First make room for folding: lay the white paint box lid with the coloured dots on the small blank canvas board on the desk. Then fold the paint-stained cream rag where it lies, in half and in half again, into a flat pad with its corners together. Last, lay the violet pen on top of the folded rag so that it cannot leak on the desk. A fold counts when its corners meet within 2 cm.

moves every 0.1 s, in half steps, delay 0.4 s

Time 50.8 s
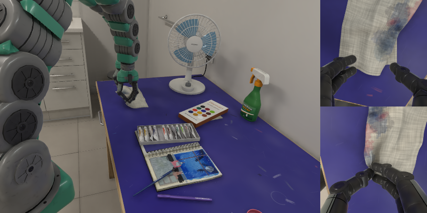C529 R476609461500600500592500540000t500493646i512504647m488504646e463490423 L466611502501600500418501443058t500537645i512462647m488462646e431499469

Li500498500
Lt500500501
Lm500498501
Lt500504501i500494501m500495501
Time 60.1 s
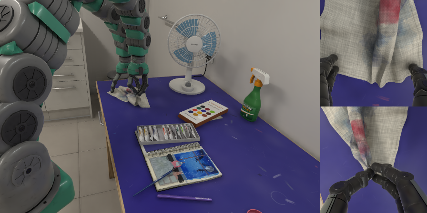C529 R487603468500600500592500540000t500493646i512504647m488504646e470490425 L467615502500600500411500454126t500573646i512428647m488428647e433503469

hold
hold
Lt500499500
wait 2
Lt500499500
Lt500499500
Lt500500501
hold
Lt500500501
Lt500500499
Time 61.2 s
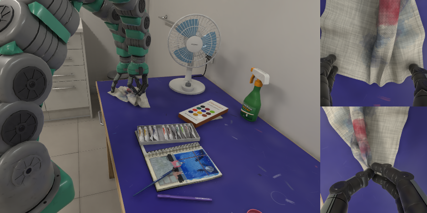C529 R487603468500600500592500540000t500493646i512504647m488504646e470490425 L468616502501600500411501454126t500574646i512426646m488426647e433503469

hold
hold
hold
hold
Lt500499501
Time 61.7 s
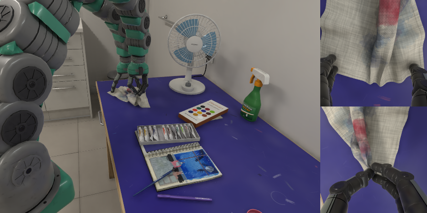C529 R487603468500600500592500540000t500493646i512504647m488504646e470490425 L468615502501600500411501454126t500575646i512426646m488426647e434503469

hold
L500494500t500493501i500506500m500505500
L500484500t500487500i500512500m500511500
L499472502i500512500m500511500
L499462502t500491499i500511499m500510499
L501466503500502500500t500494500i500511500m500510500
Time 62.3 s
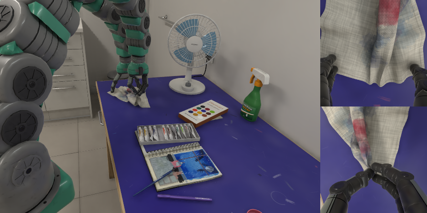C529 R487603468500600500592500540000t500493646i512504647m488504646e470490425 L468615502501600500411501454126t500575645i512426647m488426647e433503469

L499482502t500495500i500512500m500511500
L497496501t500495500i500512500m500511500
L497498501499502502500t500494500i500512500m500511500
L497496501t500492500i500512500m500511500
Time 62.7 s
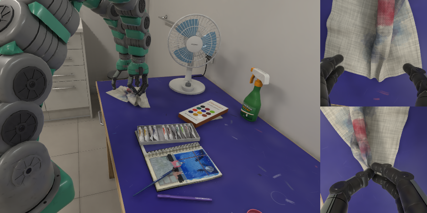C529 R487603468500600500592500540000t500493646i512504647m488504646e470490425 L468609502502600501411502454103t500561645i512442647m488440647e432498468

L497496501500502500500t500491500i500512500m500511500
L497498501500502500500t500491500i500512500m500512500
L497498501t500491500i500512500m500512500
L496496502500502500500t500491500i500505500m500511500
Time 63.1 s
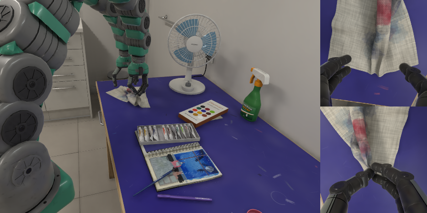C529 R487603468500600500592500540000t500493646i512504647m488504646e470490425 L467608503501600500411501455085t500555646i512454647m488452647e431498468

Lt500491500i500505500m500506500
L499496502500502500500t500488500m500504500
L499496502t500499500i500501500
L497496501500502500500t500490498i500509498m500510498
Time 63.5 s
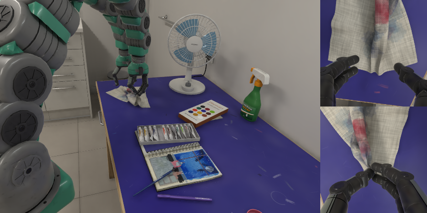C529 R487603468500600500592500540000t500493646i512504647m488504646e470490425 L467607503501600500410501456061t500544646i512468647m488466647e431497468

L497498501t500497500i500501500m500501500
L497498501500502500500t500495500m500499500
L498496503
L498496503499502502500
